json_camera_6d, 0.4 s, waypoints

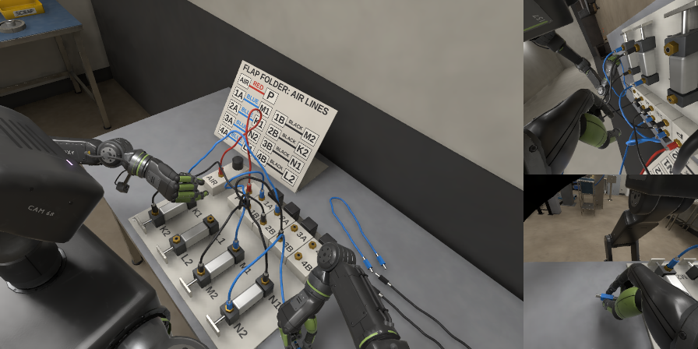R 83 390 734, 10 95 29, -96 17 -24, 0, tips 15 36 124, 16 58 125, 7 45 63, -10 41 57, -21 41 51. L -154 34 851, 85 2 53, -37 -68 63, 11, tips 15 -28 124, 15 -66 125, 6 -43 74, -10 -40 66, -21 -39 60. Base. Camera 826, 6 -70 -71
{"right": {"position": [0.083, 0.390, 0.734], "rotation": [0.278, 0.251, -0.927, -0.956, 0.169, -0.240], "gripper": 0.000, "thumb": [0.015, 0.036, 0.124], "index": [0.016, 0.058, 0.125], "middle": [0.007, 0.045, 0.063], "ring": [-0.010, 0.041, 0.057], "little": [-0.021, 0.041, 0.051]}, "left": {"position": [-0.154, 0.034, 0.851], "rotation": [-0.374, 0.731, 0.571, -0.373, -0.682, 0.629], "gripper": 0.011, "thumb": [0.015, -0.028, 0.124], "index": [0.015, -0.066, 0.125], "middle": [0.006, -0.043, 0.074], "ring": [-0.010, -0.040, 0.066], "little": [-0.021, -0.039, 0.060]}, "base": [0.000, 0.000, 0.000]}

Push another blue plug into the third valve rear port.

{"right": {"position": [0.084, 0.380, 0.724], "rotation": [0.277, 0.249, -0.928, -0.956, 0.168, -0.240], "gripper": 0.000, "thumb": [0.019, 0.068, 0.109], "index": [0.022, 0.027, 0.110], "middle": [0.007, 0.045, 0.063], "ring": [-0.011, 0.042, 0.056], "little": [-0.021, 0.042, 0.050]}, "left": {"position": [-0.154, 0.034, 0.850], "rotation": [-0.372, 0.731, 0.572, -0.381, -0.683, 0.624], "gripper": 0.012, "thumb": [0.015, -0.028, 0.124], "index": [0.015, -0.065, 0.125], "middle": [0.006, -0.044, 0.074], "ring": [-0.010, -0.040, 0.066], "little": [-0.021, -0.039, 0.060]}, "base": [0.000, 0.000, 0.000]}
